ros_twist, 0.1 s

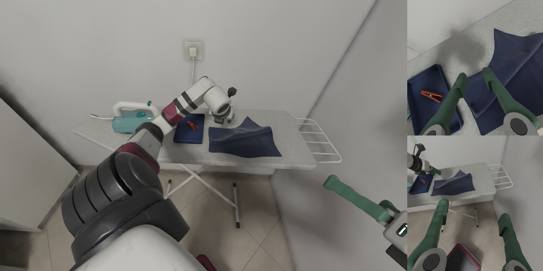R 412 -42 1096, 62 57 -55, 48 -82 -31, 100. L 523 398 967, 56 29 -78, 47 -88 1, 30. Camera 104 61 1386, 47 53 -70, 75 -66 0

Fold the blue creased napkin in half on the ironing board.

right_twist: {linear: {x: 0.000, y: 0.001, z: 0.000}, angular: {x: 0.00, y: 0.00, z: 0.00}}
right_gripper: {position: 0.100}
left_twist: {linear: {x: 0.220, y: -0.036, z: -0.022}, angular: {x: 0.06, y: -0.09, z: -0.27}}
left_gripper: {position: 0.030}
